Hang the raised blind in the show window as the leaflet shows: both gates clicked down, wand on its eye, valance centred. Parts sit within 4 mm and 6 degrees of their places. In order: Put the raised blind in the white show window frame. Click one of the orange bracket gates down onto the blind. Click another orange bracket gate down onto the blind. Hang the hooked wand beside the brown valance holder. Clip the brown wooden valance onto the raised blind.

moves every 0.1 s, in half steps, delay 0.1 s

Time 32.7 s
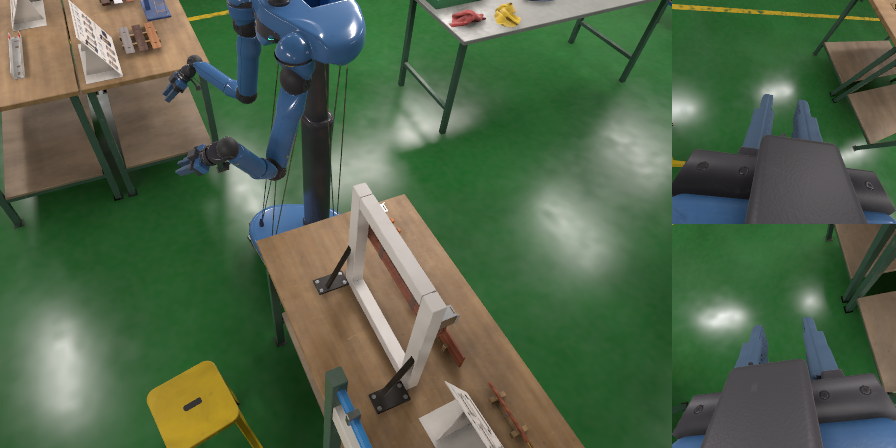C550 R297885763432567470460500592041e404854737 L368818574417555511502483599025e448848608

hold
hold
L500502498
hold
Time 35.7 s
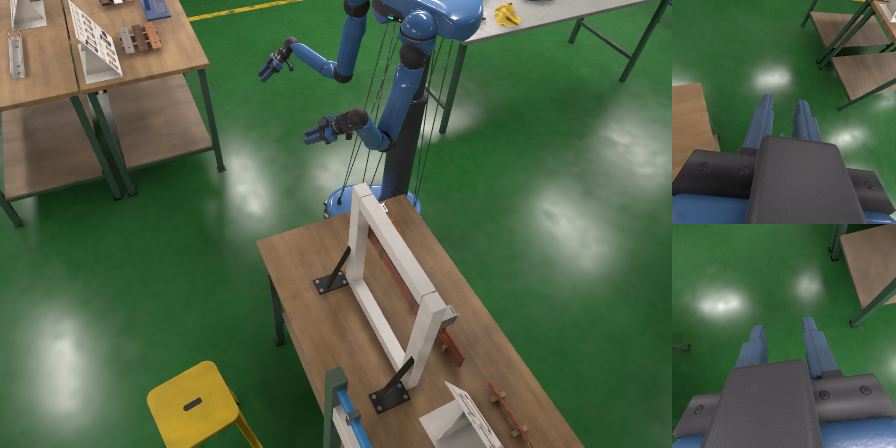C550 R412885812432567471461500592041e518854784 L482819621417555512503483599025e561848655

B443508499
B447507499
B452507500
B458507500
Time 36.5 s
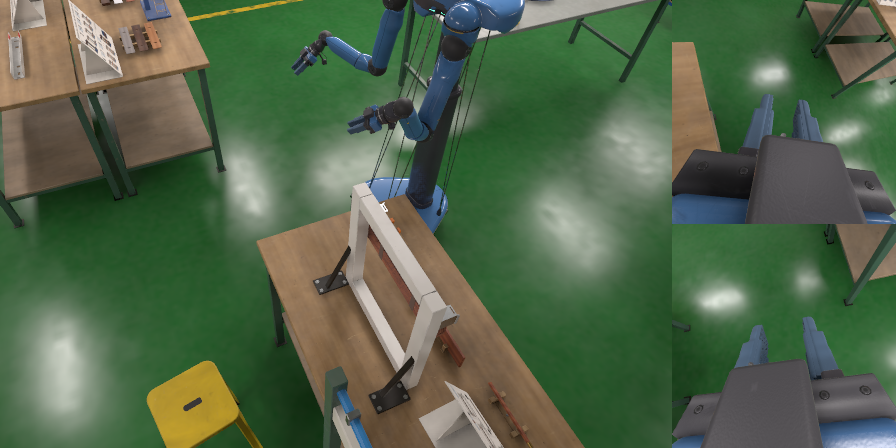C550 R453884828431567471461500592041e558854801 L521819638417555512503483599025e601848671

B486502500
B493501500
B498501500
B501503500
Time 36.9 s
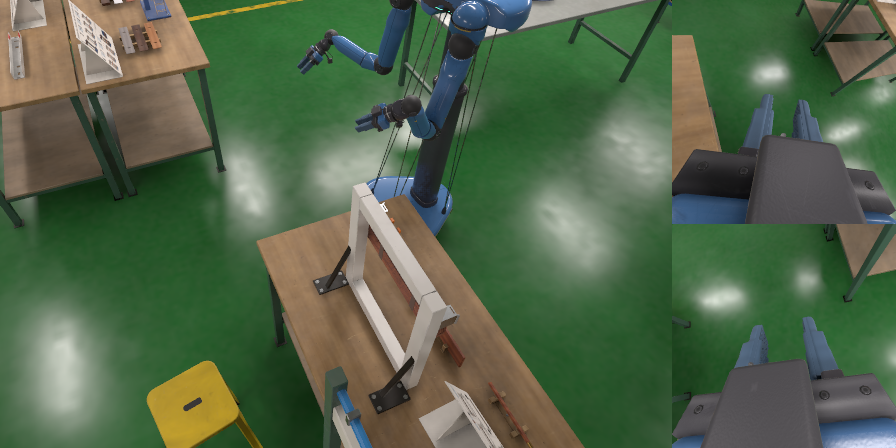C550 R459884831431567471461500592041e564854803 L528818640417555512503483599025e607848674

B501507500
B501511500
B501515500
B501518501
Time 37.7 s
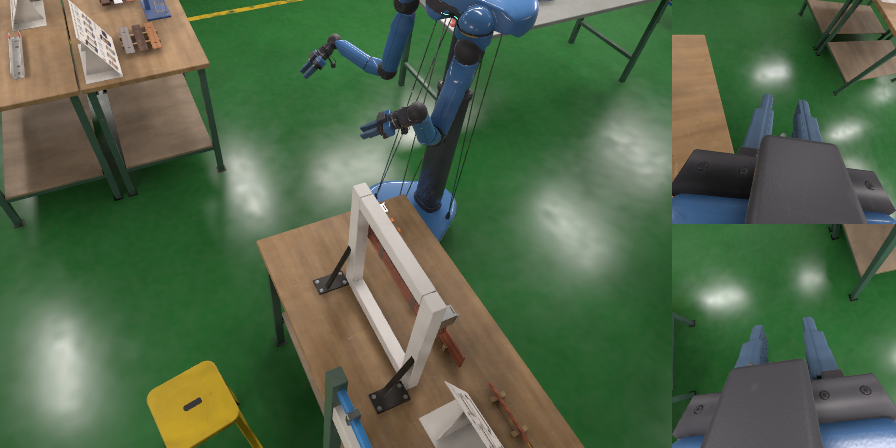C550 R464885819432567471461500592041e570854792 L533819629417555512503483599025e612848663

B503535501
B502538501
B502541501
B503544501
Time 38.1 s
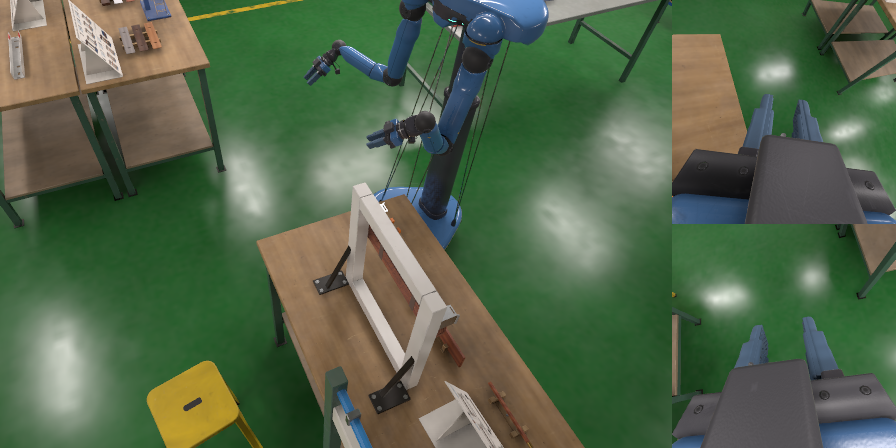C550 R469885807432567471461500592041e576854778 L538819617417555511503483599025e619848649

B503546501
B503548501
B504551501
B504554501
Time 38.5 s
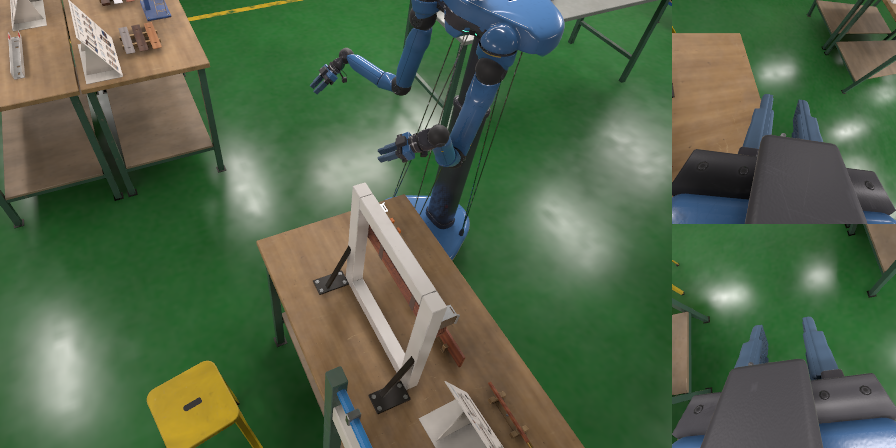C550 R479885786432567470460500592041e585854760 L549819596417555511502483599025e629848631

B504556501
B504558501
B504560501
B504561502
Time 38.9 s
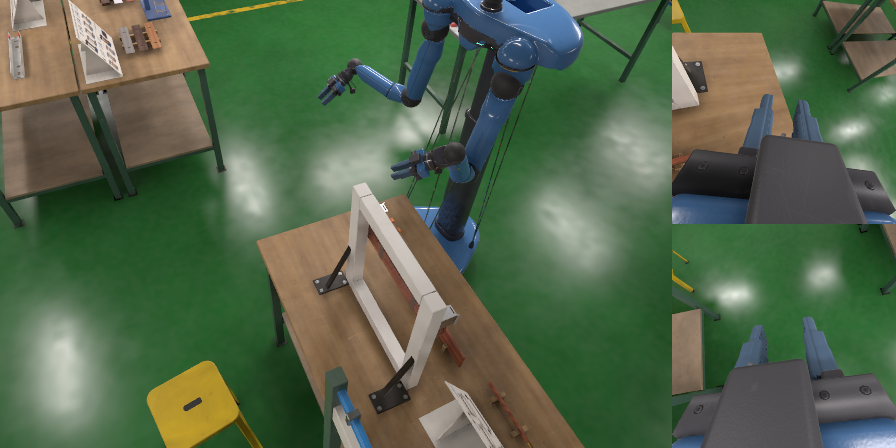C550 R490885763432567470460500592041e596854737 L561819574417555511502483599025e640848608

B504563502
B504564501
B504565501
B504565502
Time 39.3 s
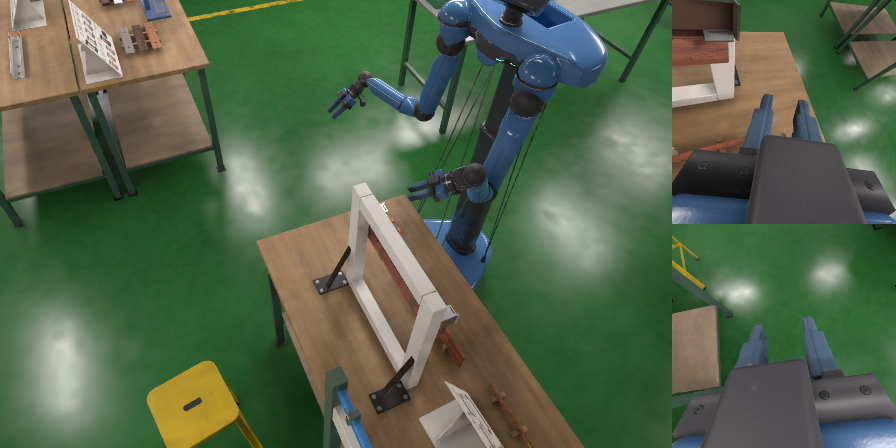C550 R502885738432567470460500592041e609854712 L574819548417555511501483599025e653848583

B504567502
B505567501
B505567501
B504567501
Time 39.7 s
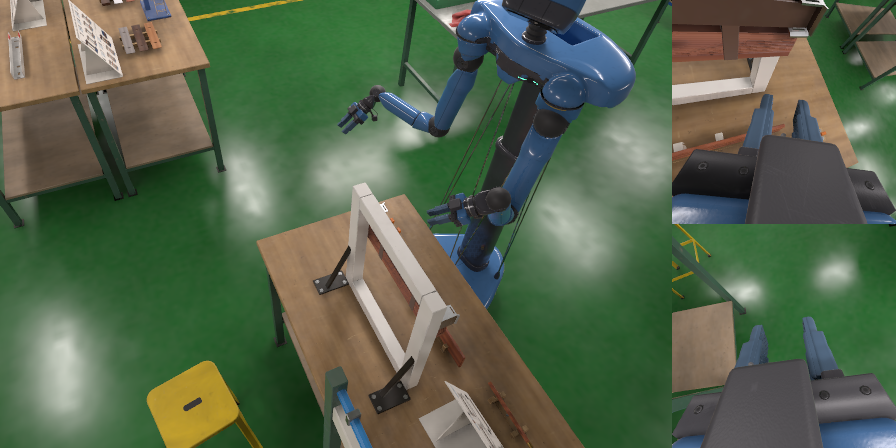C550 R516885711432567470459500591041e622854685 L588819522417555510501483599025e667848557

B504568501
B505567502
B505566502
B504565501
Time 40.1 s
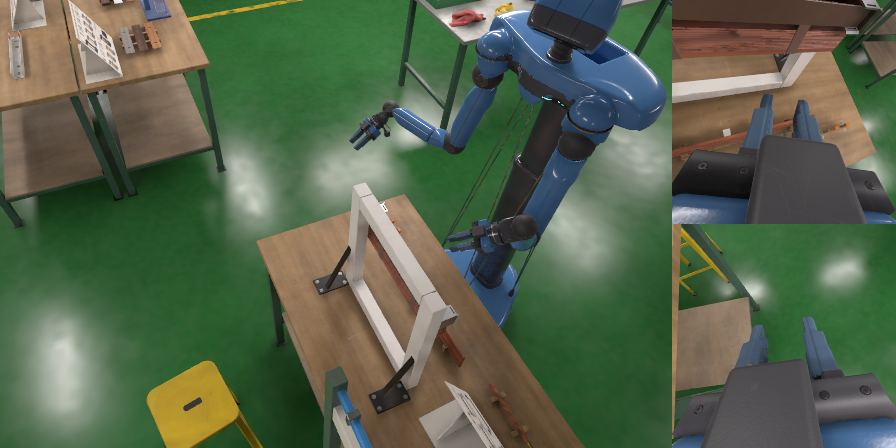C550 R529885683432567469459500591041e636854658 L603819494417555510501483599025e682848530

B504564501
B504563502
B504562502
B504561501
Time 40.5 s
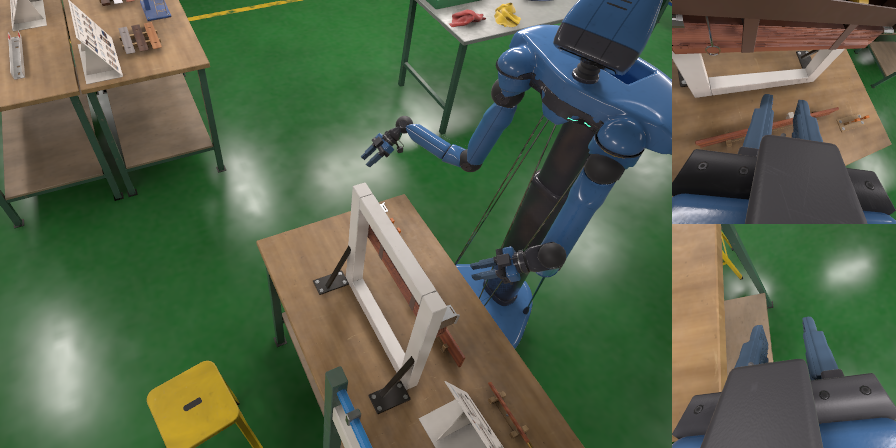C550 R542885657433567469459500591041e649854632 L617819468417555509500483599025e695848504

B504559501
B504557501
B504555501
B504553501
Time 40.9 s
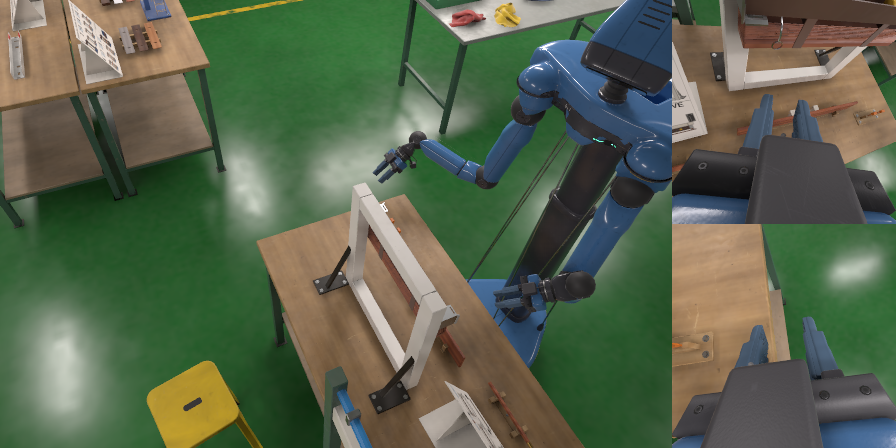C550 R555884633433567469458500591041e661854609 L630819444417555509500483599025e708848481

B503550501
B503548501
B503545501
B503543501
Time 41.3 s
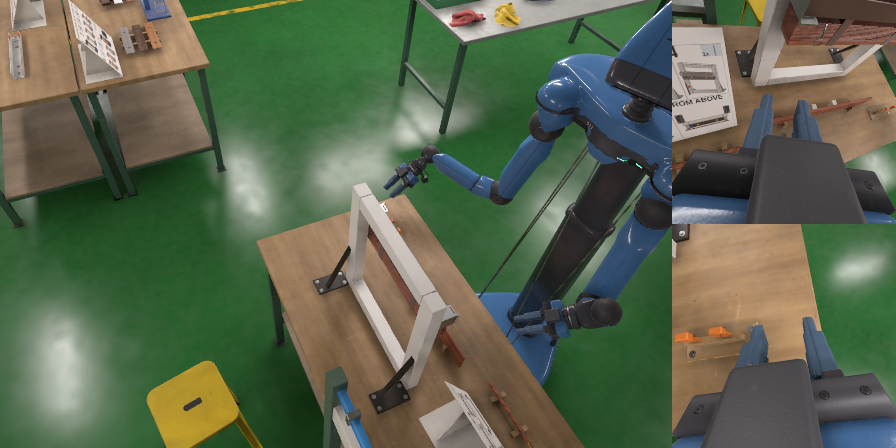C550 R565885612433567469458500591041e672854589 L641819424417555509499483599025e719848461

B502540501
B502537501
B502533501
B502530501
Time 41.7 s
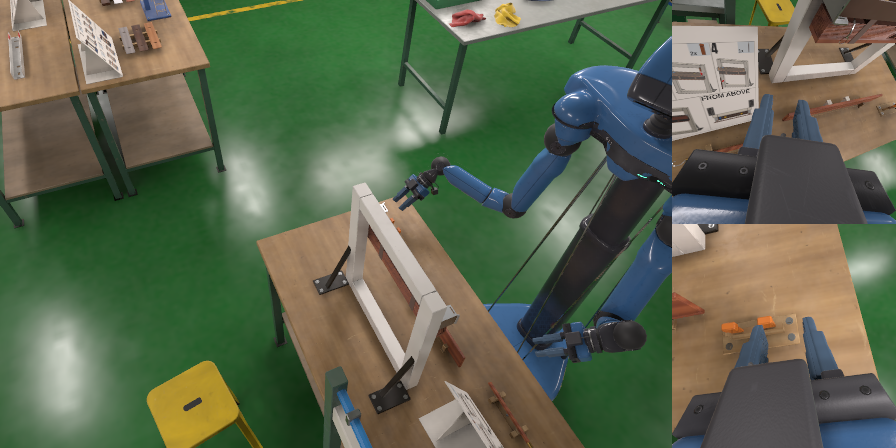C550 R574884596433567468458500591041e681854573 L650819408417555509499483599025e728848445

B502526500
B502523500
B502520501
B501516501
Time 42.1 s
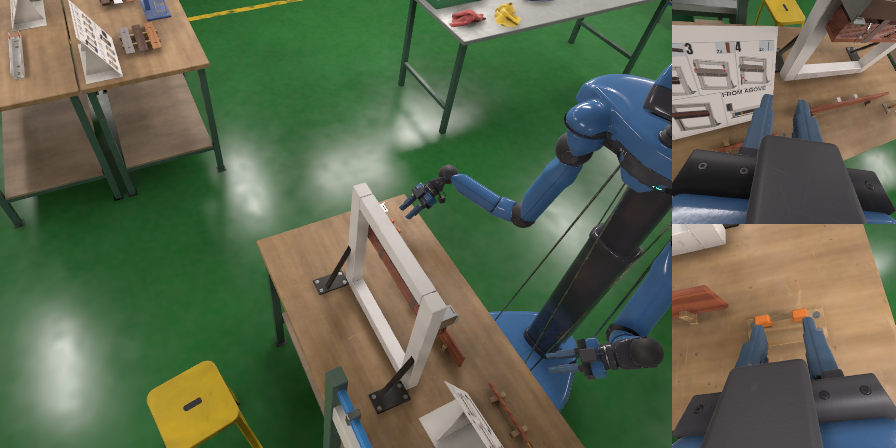C550 R579884585433567468458500591041e686854562 L656819397417555509499483599025e734848434

B501512500
B500509500
B500506500
hold
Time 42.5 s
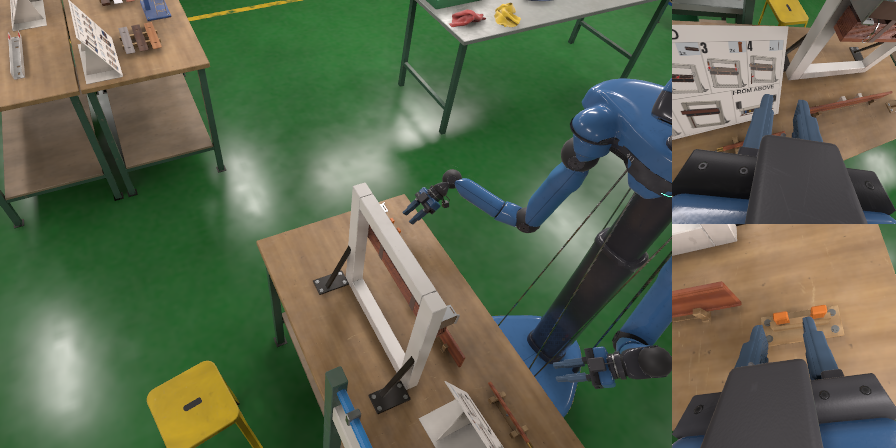C550 R582884579433567468457500590041e689854557 L659819392417555509499483599025e737848429

hold
R498504500
R489516492
R478528485
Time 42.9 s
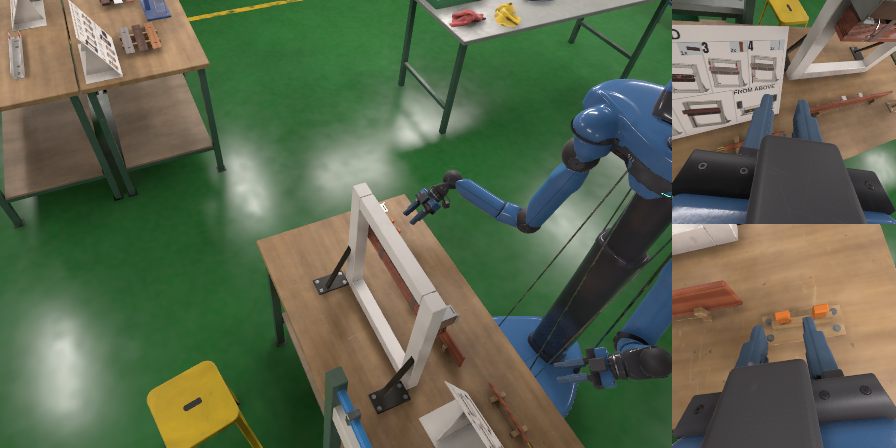C550 R582885579433567468457500590041e689854556 L659819392417555508499483599025e737848429

R470536480500502500500
R468538480
R472534484
R477524491
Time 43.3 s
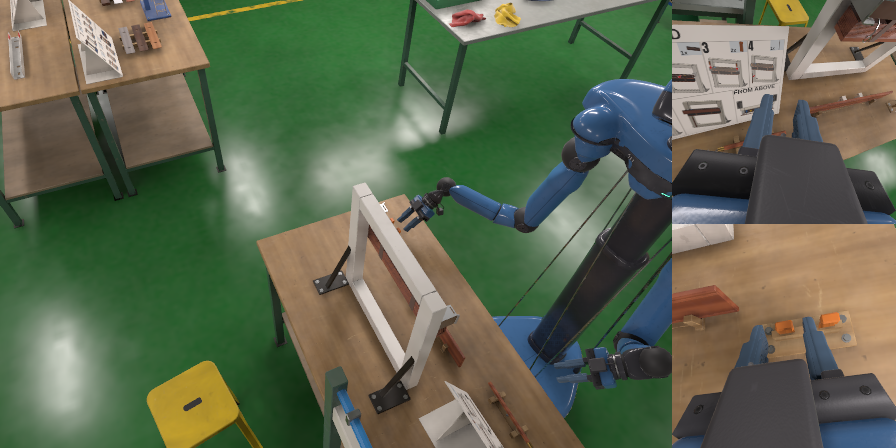C550 R577891576433567469458500591041e686854557 L659819392417555508499483599025e737848429

R487512494
hold
hold
R502498500500500500460
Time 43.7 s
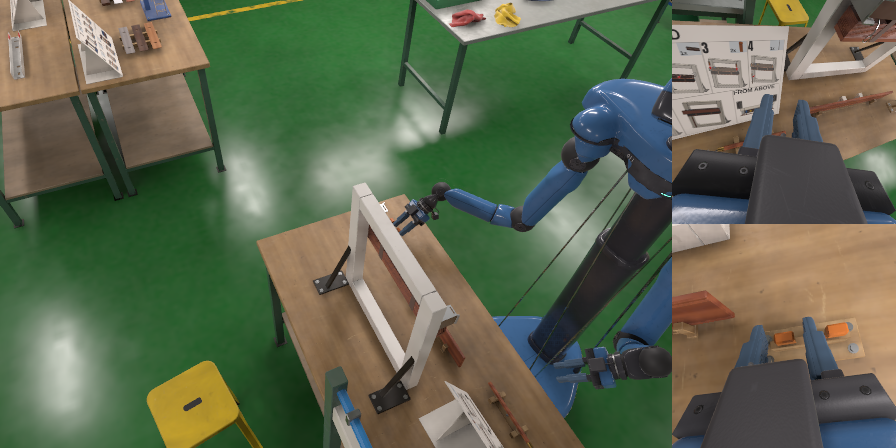C550 R573896574433567469458500591041e684854557 L659819392417555508499483599025e737848429

hold
hold
hold
hold
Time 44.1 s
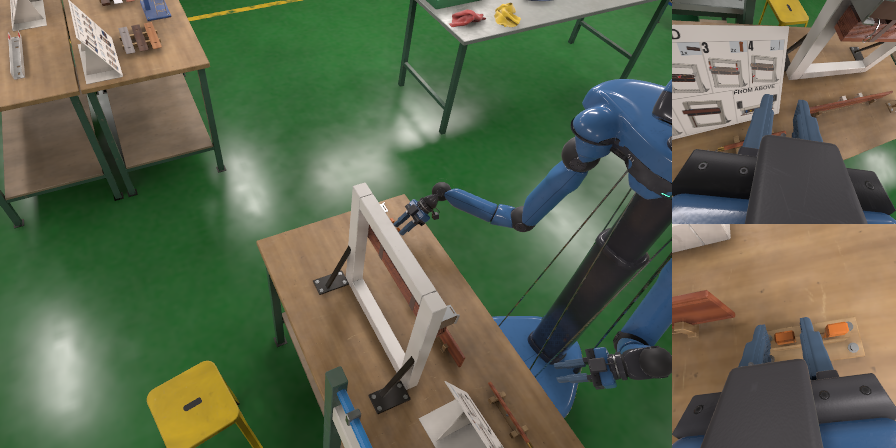C550 R573896574433567469458500591028e684854557 L659819392417555508499483599025e737848429

hold
R502498500
R502488500
R500476500
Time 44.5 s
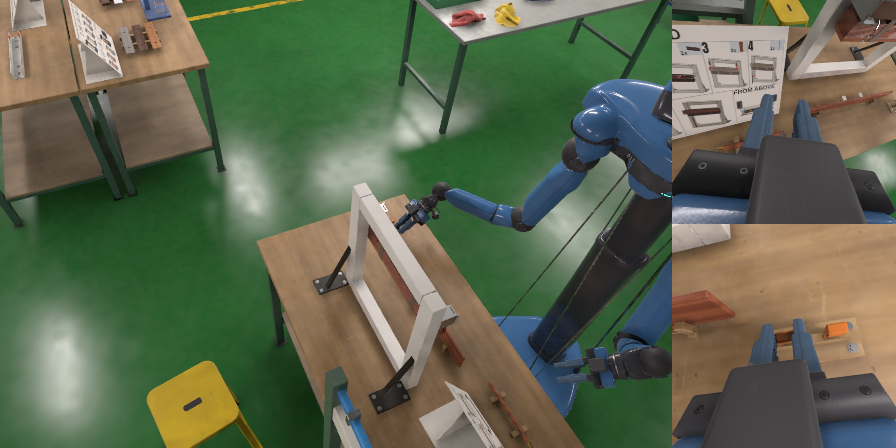C550 R573895574433567469458500591021e684854557 L659819392417555508499483599025e737848429

R500462500
R500454500
R500456500
R500464500
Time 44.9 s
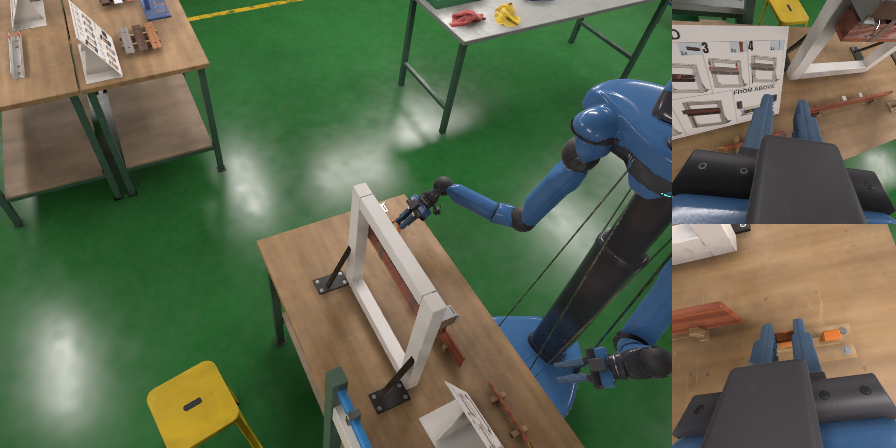C550 R573887574433567469458500591021e684854557 L659819392417555508499483599025e737848429

R500480500
R500494500
hold
hold
R495480493
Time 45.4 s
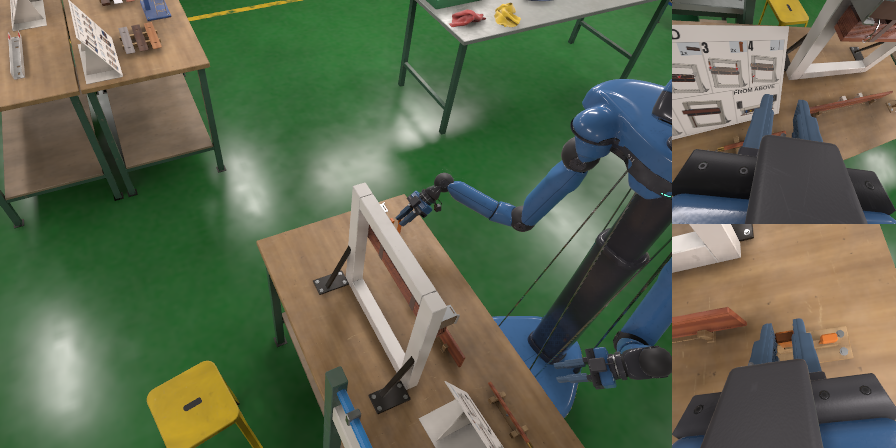C550 R573883574433567469458500591021e684853557 L659819392417555508499483599025e737848429

R488456484
R481436473
R478418467
R477408465
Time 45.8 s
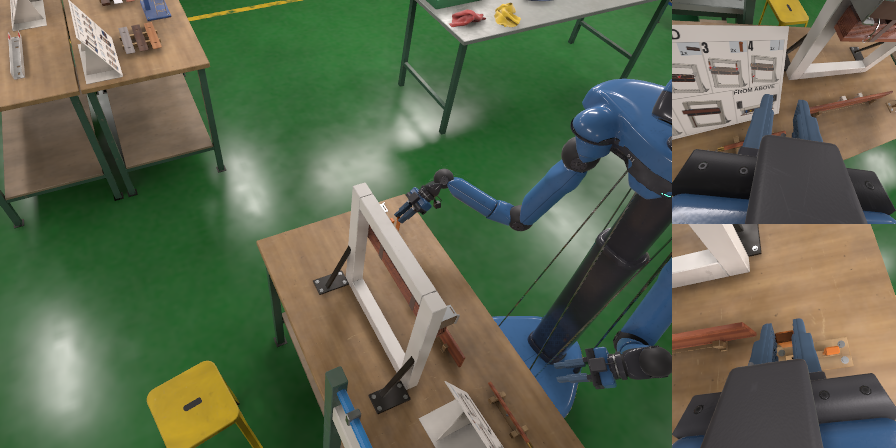C550 R571875570433567469458500591021e682853558 L659819392417555508499483599025e737848429

R477406465
R479404463
R479402463
R479402465
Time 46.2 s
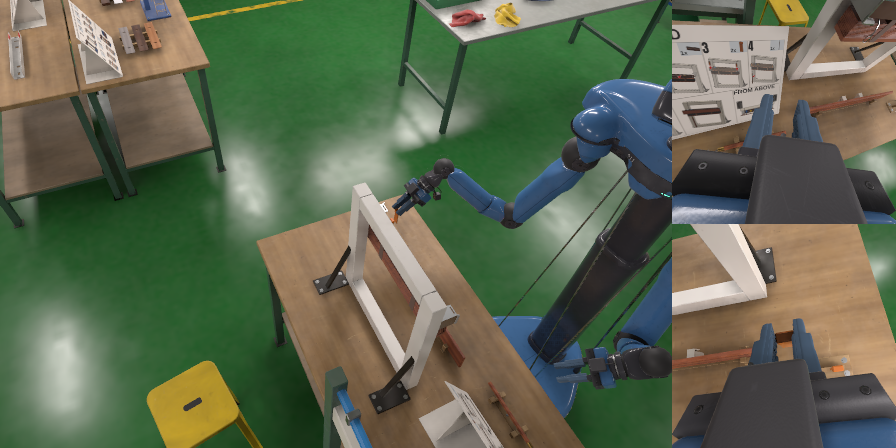C550 R565851561433567469458500591021e673851558 L659819392417555508499483599025e737848429

R480404467
R483404465
R483404465
R481402465
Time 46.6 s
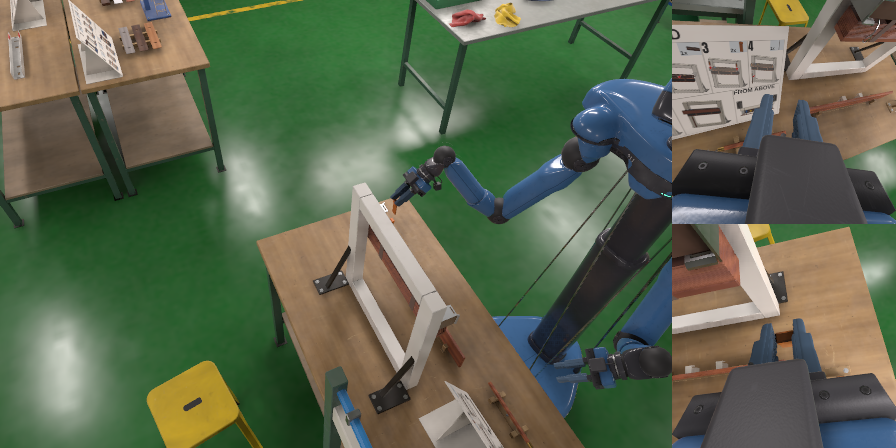C550 R561830553433567469458500591021e660845559 L659819392417555508499483599025e737848429

R481404463
R481404459
R480408457502498502500
R475412450
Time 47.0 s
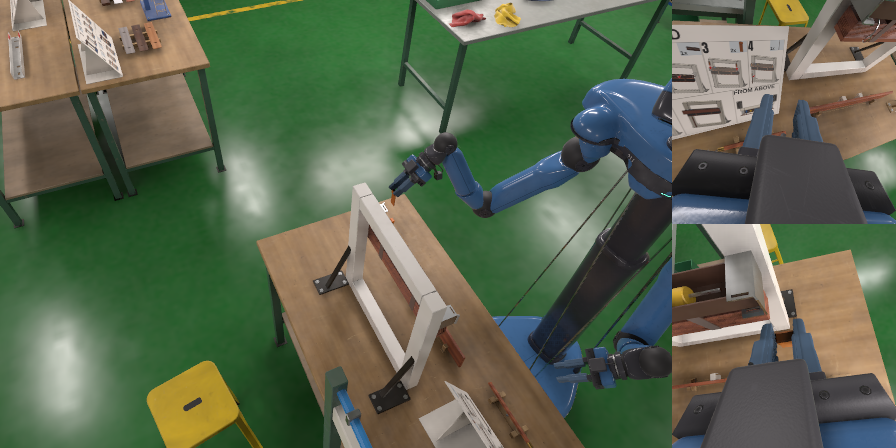C550 R557811546433567469458500591021e644835558 L659819392417555508499483599025e737848429

R473420446500500500500
R473440446
R475466448
R479494463500500500500
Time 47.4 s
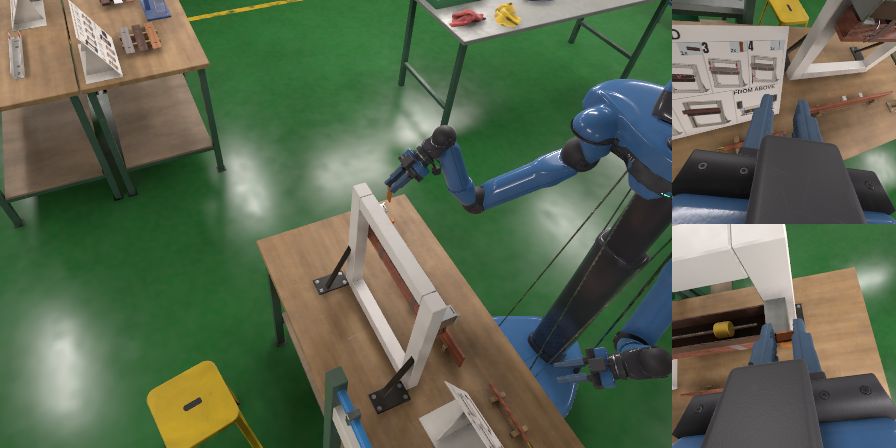C550 R550793533433567469458499591021e631824552 L659819392417555508499483599025e737848429

R485512480
R493514493
hold
hold
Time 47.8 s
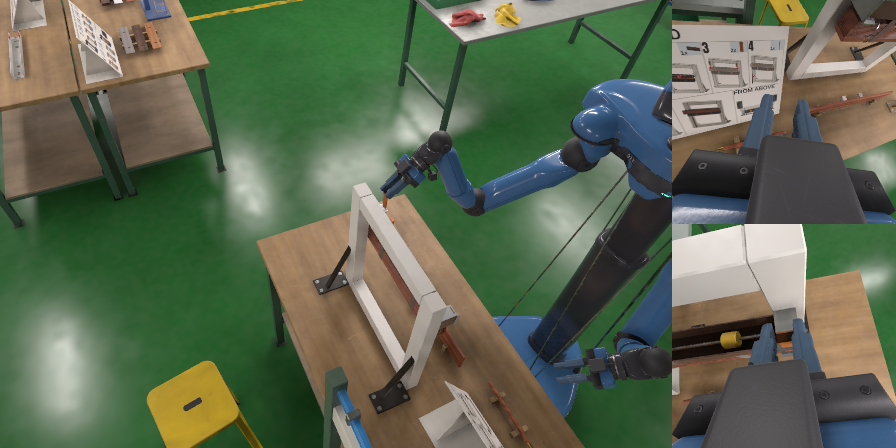C550 R547795529433567469458499591021e630822548 L659819392417555508499483599025e737848429

hold
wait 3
R502498500
hold
hold
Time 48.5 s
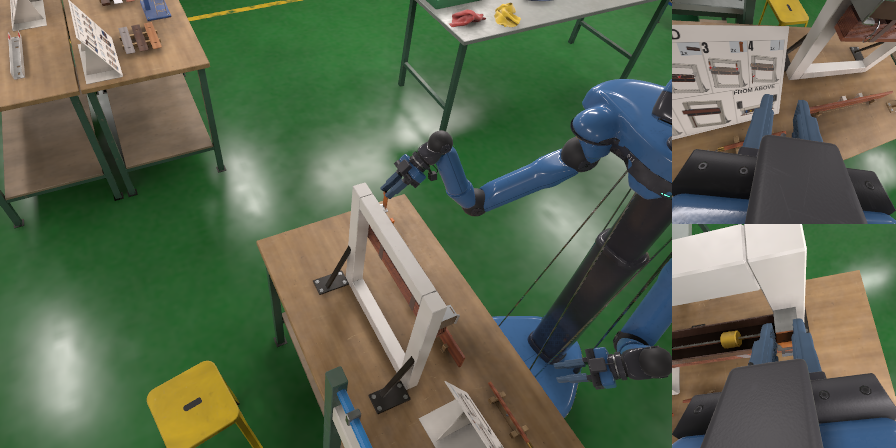C550 R548795529433567469458499591021e630823548 L659819392417555508499483599025e737848429

hold
R501502496
R501506494
R501510496502500500500
R500512500
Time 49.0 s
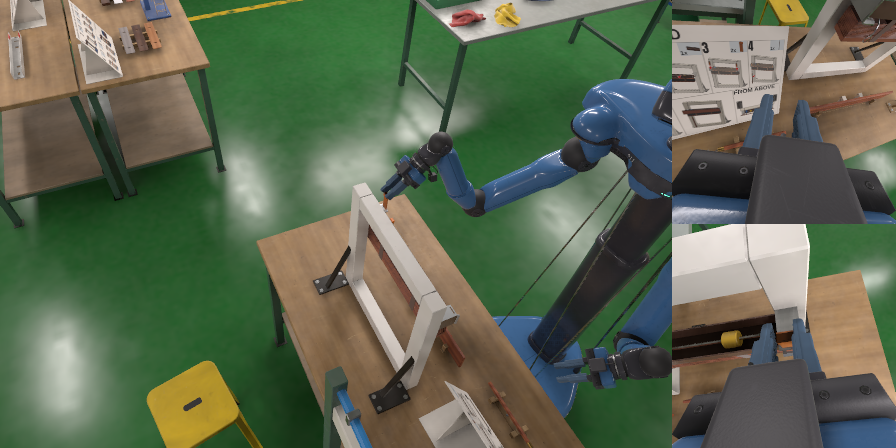C550 R548795528433567469458499591021e631823548 L659819392417555508499483599025e737848429

R500522502
R500532500
R502538500
R502538500
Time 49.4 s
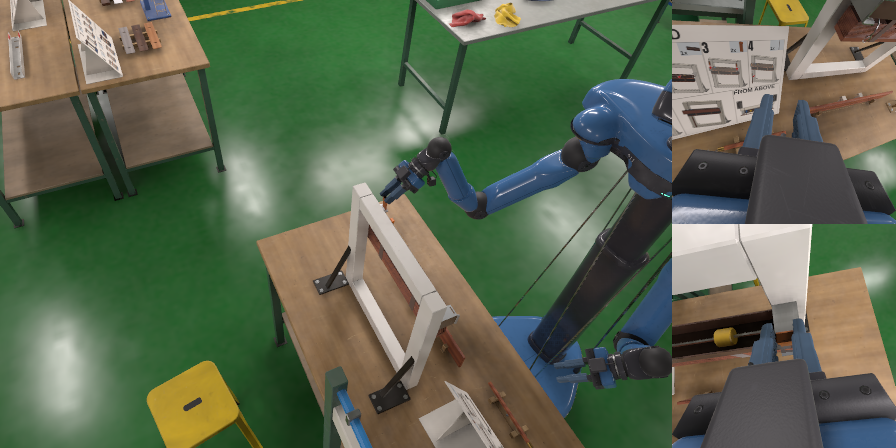C550 R548801528433567470458499591021e633826547 L659819392417555508499483599025e737848429

R500532500
R500526500
R500520500
R500518500
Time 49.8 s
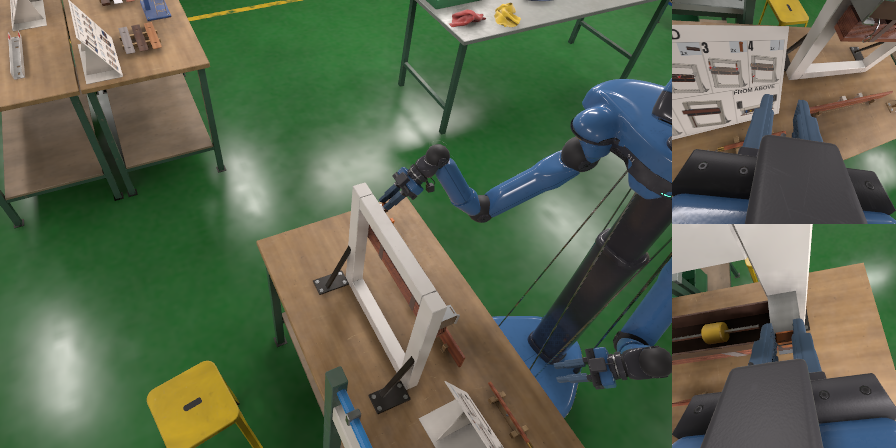C550 R548808528433567470458499591021e638830548 L659819392417555508499483599025e737848429

R500506500
R500502500
R500500500
R500498498500500500500
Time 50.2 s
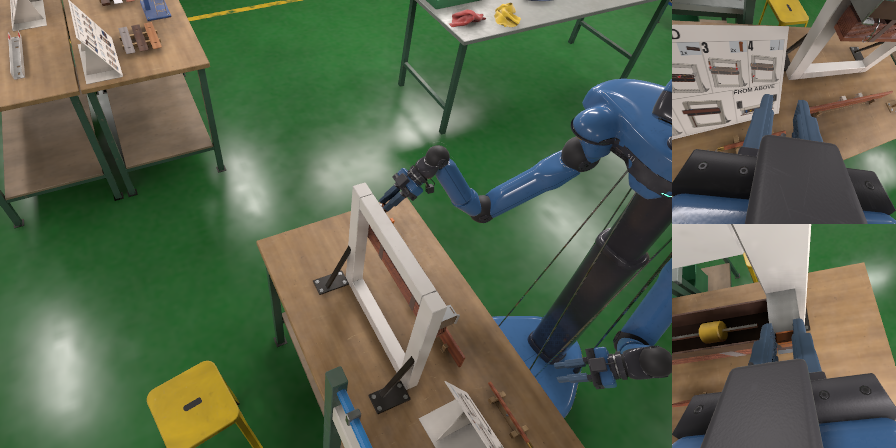C550 R548809528432567469458499591021e639831548 L659819392417555508499483599025e737848429

R500496498
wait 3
R500496500500500500517
hold
hold
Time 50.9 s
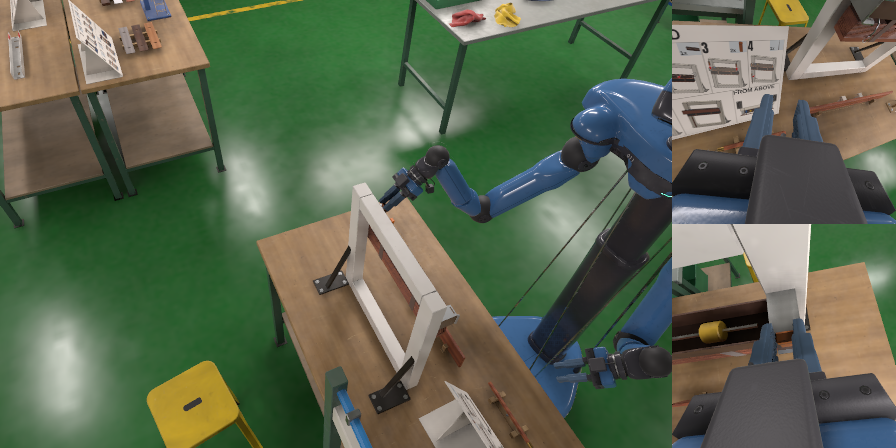C550 R548809528433567469458499591021e638831548 L659819392417555508499483599025e737848429

hold
hold
hold
R508494503
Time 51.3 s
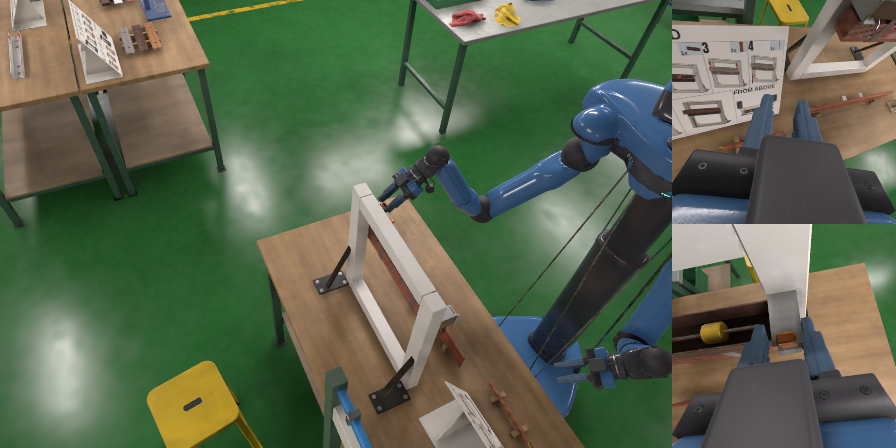C550 R548809528432567469458499591038e638831548 L659819392417555508499483599025e737848429

R521480509
R528480518
R527494524
R526520534
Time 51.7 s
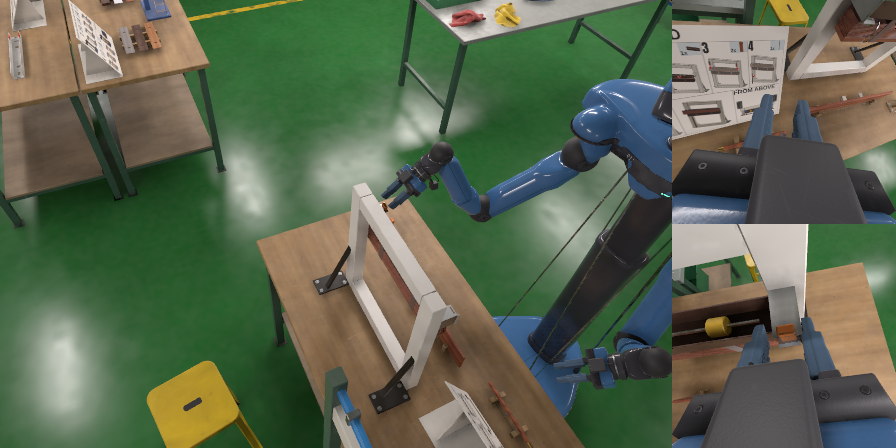C550 R551806530432567469458499591038e638831549 L659819392417555508499483599025e737848429

R526546546
R527564556500500500505
R528574564
R529580567
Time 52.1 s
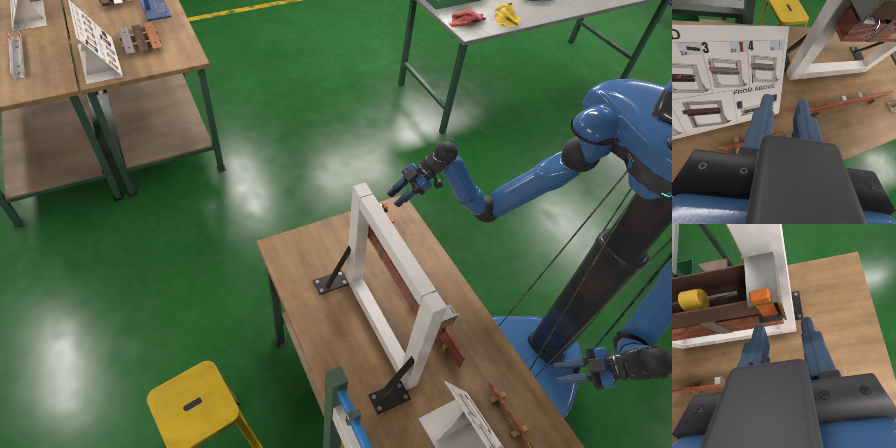C550 R557815540432567469458499591038e647838554 L659819392417555508499483599025e737848429

R529582567
R526584564
R524586562500500500497
R522588562
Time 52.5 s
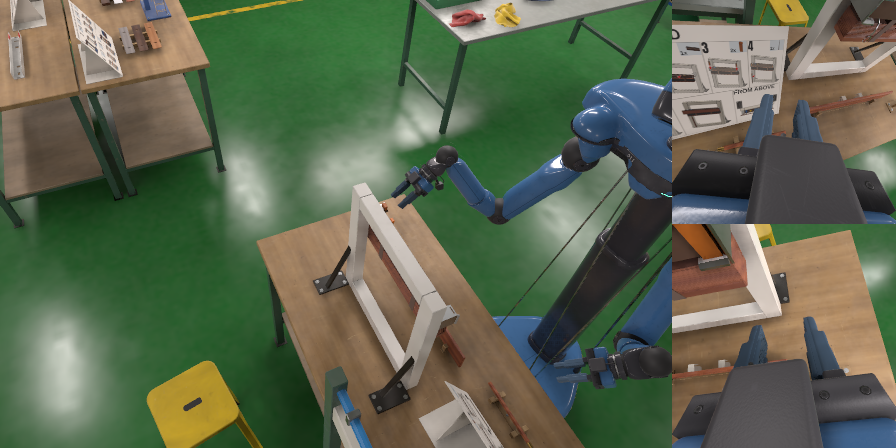C550 R563833554432567469458499591043e661846559 L659819392417555508499483599025e737848429

R520588561
R520588561
R520588559500502498500
R522588560
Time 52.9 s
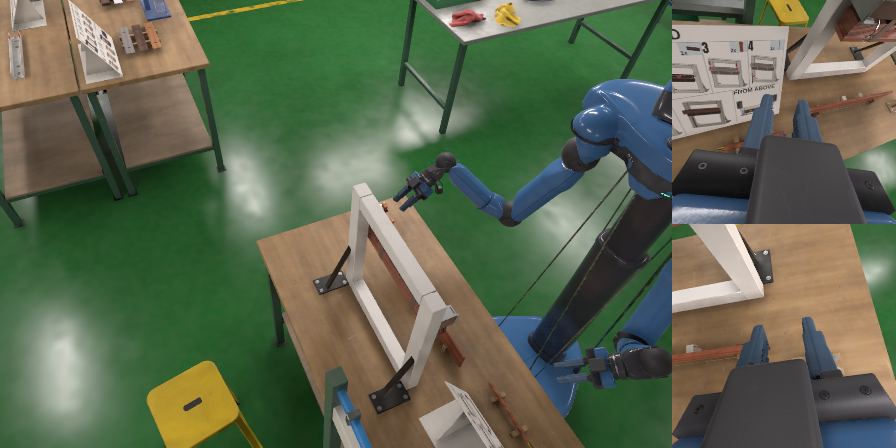C550 R567850566432567469457499590040e673850560 L659819392417555508499483599025e737848429

R524586562
R524584562
R524582560
R521570551
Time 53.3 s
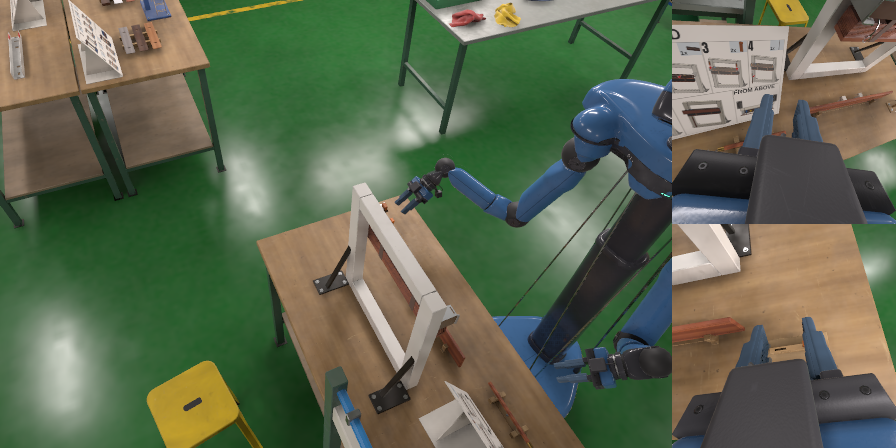C550 R572870580433567469458500591040e680852561 L659819392417555508499483599025e737848429

R515552538
R509532523
R505512509
hold
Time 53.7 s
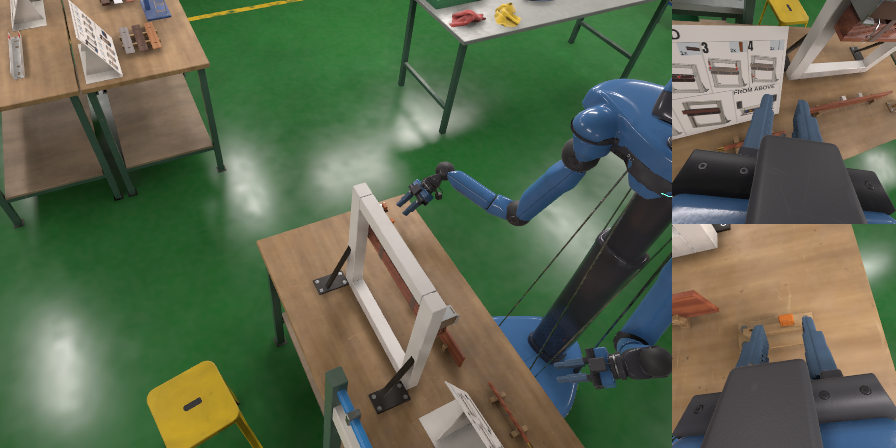C550 R576884590433567469458499591040e681852563 L659819392417555508499483599025e737848429

hold
hold
R491516495
R479532489498502500500
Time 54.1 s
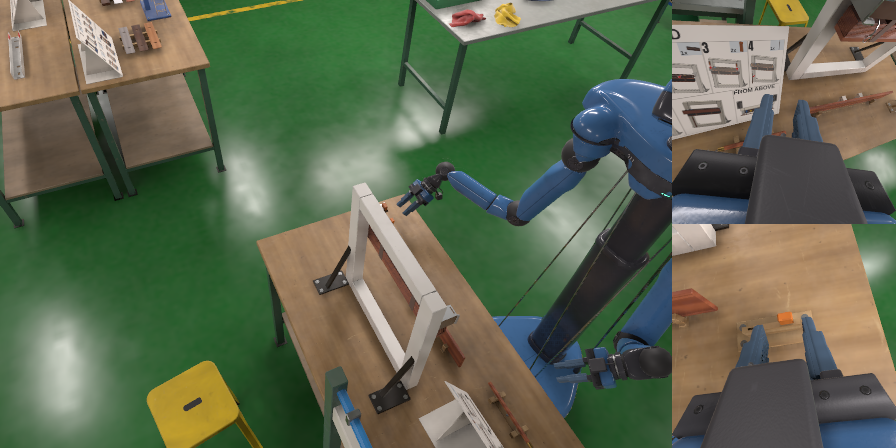C550 R576884590433567469458499591040e681852563 L659819392417555508499483599025e737848429

R470538486
R468538484
R472532486
R479522489
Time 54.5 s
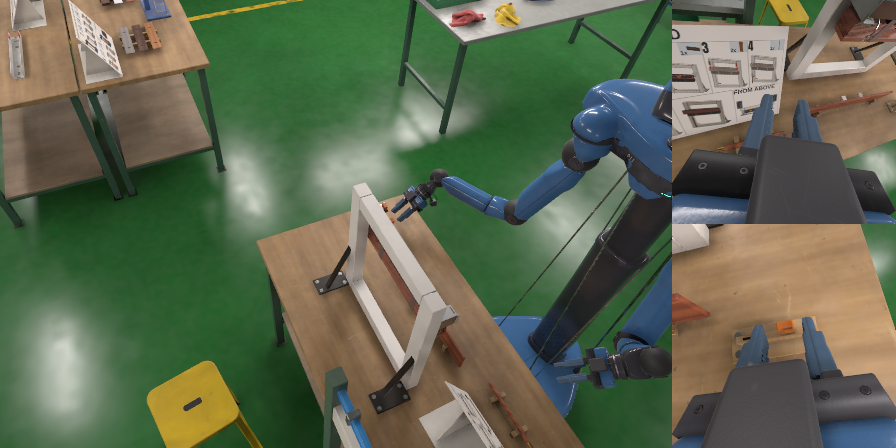C550 R570892587433567469459500591040e678851563 L659819392417555508499483599025e737848429

R488510496
R496502499
hold
R502498500500500500460
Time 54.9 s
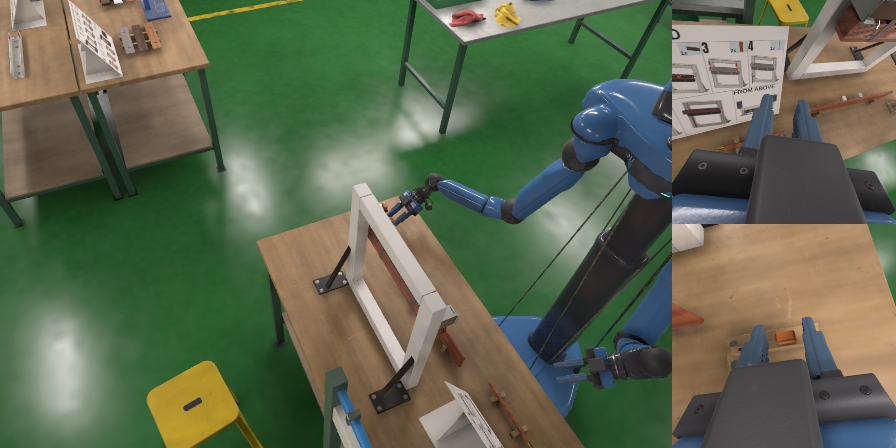C550 R567896586432567469459500591040e676851564 L659819392417555508499483599025e737848429

hold
R500500500
hold
hold
hold
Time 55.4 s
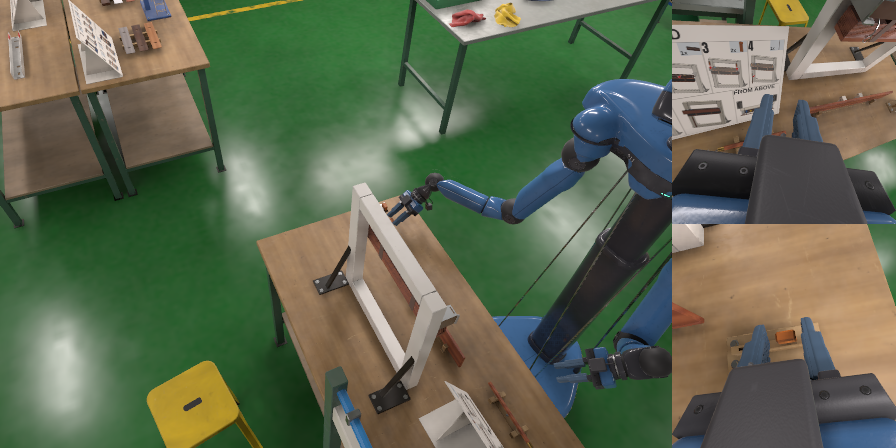C550 R567896586432567469459500591030e676851564 L659819392417555508499483599025e737848429

hold
hold
R500498500
R500488500
R500476500
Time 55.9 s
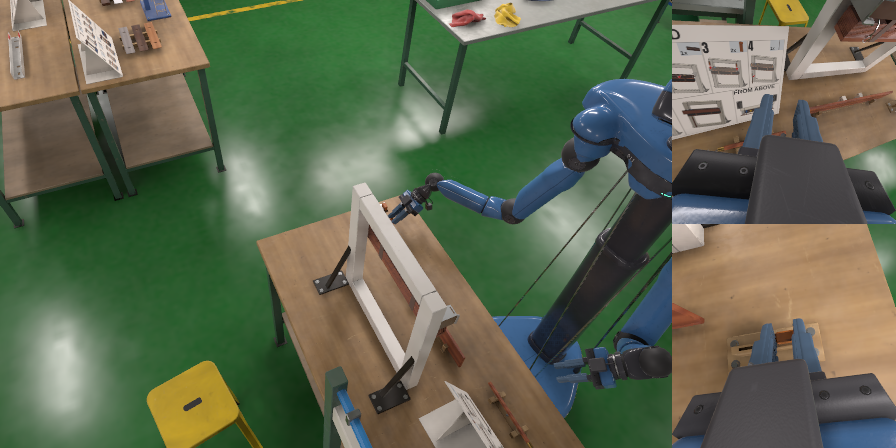C550 R567895586432567469459500591021e676851564 L659819392417555508499483599025e737848429

R502462500
R502454500
R500456500
R500464500
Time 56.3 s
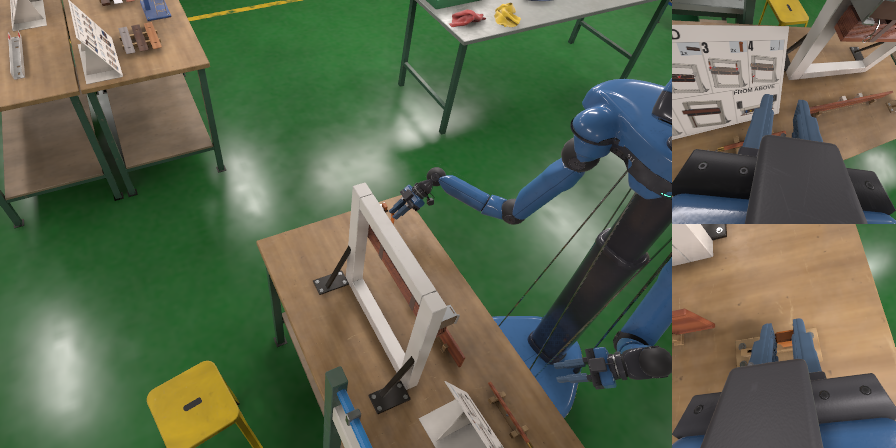C550 R567887586432567470459500591021e676851564 L659819392417555508499483599025e737848429

R500480500
hold
hold
hold
hold
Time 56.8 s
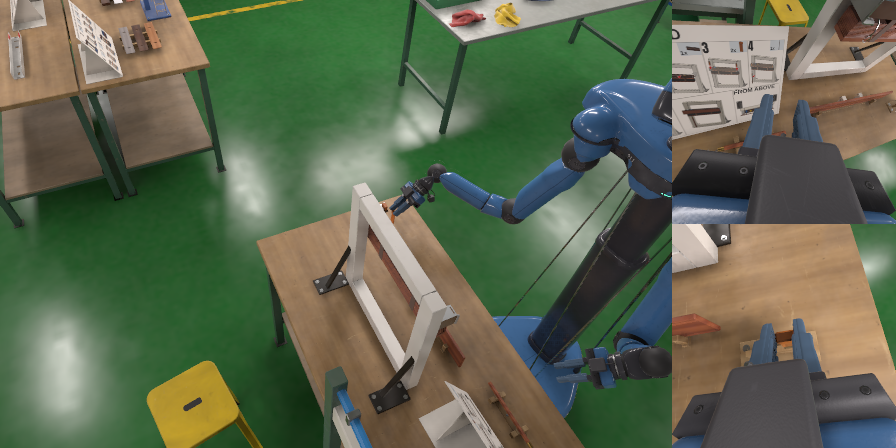C550 R567883586432567469459500591021e676851564 L659819392417555508499483599025e737848429

R503486480
R503472460
R506460440
R509450422
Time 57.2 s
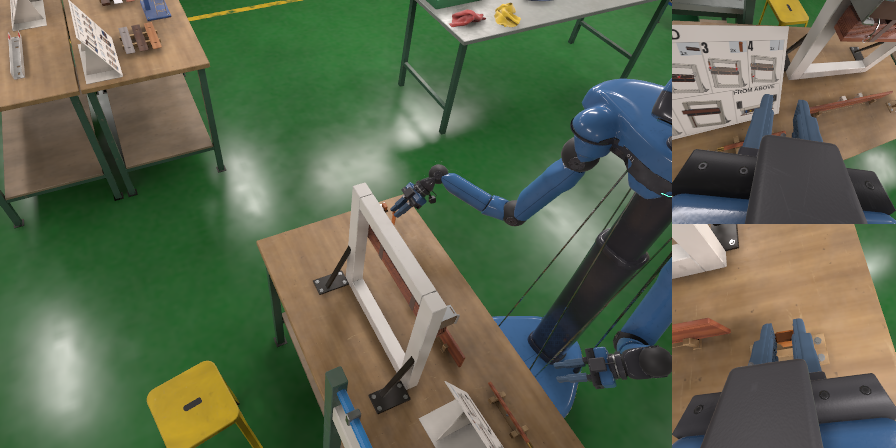C550 R568879580432567470459500591021e677851562 L659819392417555508499483599025e737848429

R510442415
R510440413
R510440413
R510442413
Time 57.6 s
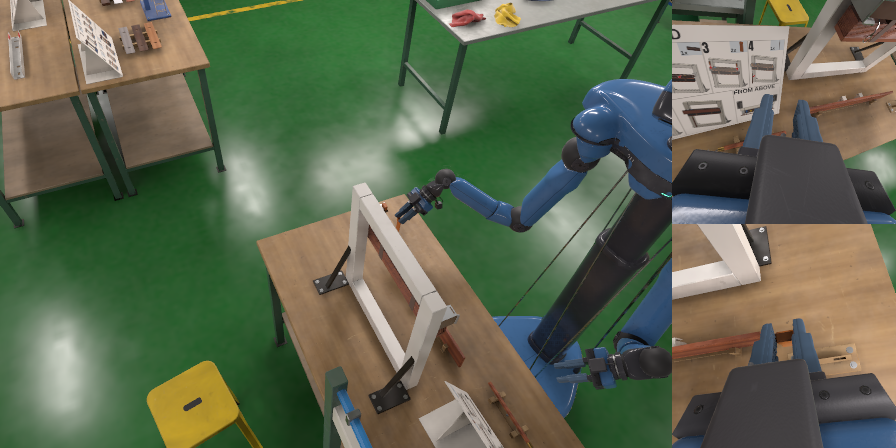C550 R570868564432567470459500591021e681853556 L659819391417555508499483599025e737848429

R510440413
R510440415
R512438415
R512438413
